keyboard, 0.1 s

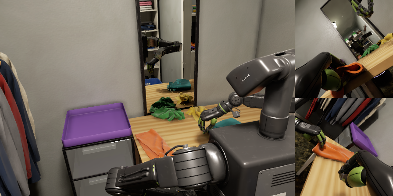R 257 628 988, -17 98 10, -98 -17 4, 0, tips 14 43 123, 21 51 126, 4 49 124, -13 51 122, -28 53 109. L 85 760 889, -17 56 81, 11 83 -55, 1, tips 17 -41 123, 24 -57 126, 4 -56 125, -13 -51 122, -27 -52 109. Base. Camera 1580, -2 40 92, 100 6 0

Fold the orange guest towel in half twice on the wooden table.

L> a1 r8 w2 k1 x1 thumb 1 -1 -1
